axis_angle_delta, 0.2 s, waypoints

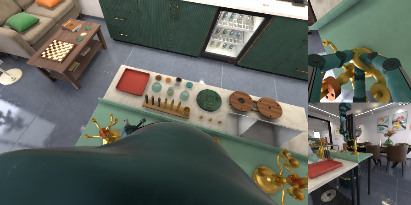R 256 218 970, 38 36 -85, -71 -48 -52, 7, tips 0 -21 152, 7 4 152, -6 3 152. Base. Camera 91 18 1719, 44 13 -89, 28 -96 0

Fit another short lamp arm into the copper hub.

position: -1.3 0.7 0.8; rotation: 0.19 0.02 0.98 2.8; gripper: 0.0; thumb: 0.0 0.2 -0.1; index: -0.4 -0.2 -0.2; middle: 0.3 -0.2 -0.2
base: 0.0 0.0 0.0
